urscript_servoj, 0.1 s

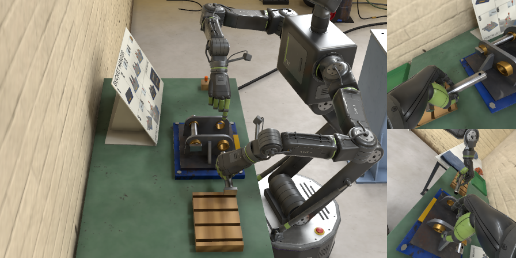R joints 99 9 -88 88 97 -56 3, 438 145 998, 0 1 -100, 23 97 1, 41, tips 15 8 124, 15 85 126, 6 44 74, -10 40 66, -22 39 60. L joints 60 75 -51 88 98 -63 -1, 510 402 941, -6 -26 -96, -97 24 0, 9, tips 17 -29 124, 16 -63 126, 6 -45 63, -10 -43 56, -22 -42 51. Torso joints 362. Base. Camera 1008 1538 2072, -25 -75 -61, -96 29 3
servoj([1.7272, 0.1559, -1.5316, 1.5340, 1.6912, -0.9812, 0.0561]) # right
rq_move(145) # right
set_thumb([0.015, 0.008, 0.124]) # right
set_index([0.015, 0.085, 0.126]) # right
set_middle([0.006, 0.044, 0.074]) # right
set_ring([-0.010, 0.040, 0.066]) # right
set_little([-0.022, 0.039, 0.060]) # right
servoj([1.0512, 1.3028, -0.8970, 1.5417, 1.7083, -1.0917, -0.0136]) # left
rq_move(230) # left
set_thumb([0.017, -0.029, 0.124]) # left
set_index([0.016, -0.063, 0.126]) # left
set_middle([0.006, -0.045, 0.063]) # left
set_ring([-0.010, -0.043, 0.056]) # left
set_little([-0.022, -0.042, 0.051]) # left
set_torso([0.362])
set_base([0.000, 0.000, 0.0000])

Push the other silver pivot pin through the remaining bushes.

servoj([1.7175, 0.1563, -1.5366, 1.5348, 1.6826, -0.9742, 0.0549]) # right
set_index([0.015, 0.086, 0.126]) # right
set_middle([0.006, 0.043, 0.074]) # right
set_little([-0.021, 0.039, 0.059]) # right
servoj([1.0519, 1.3050, -0.8960, 1.5514, 1.7059, -1.0918, -0.0043]) # left
rq_move(255) # left
set_thumb([0.020, -0.050, 0.117]) # left
set_index([0.019, -0.041, 0.118]) # left
set_ring([-0.010, -0.044, 0.055]) # left
set_base([0.000, 0.000, -0.0003])
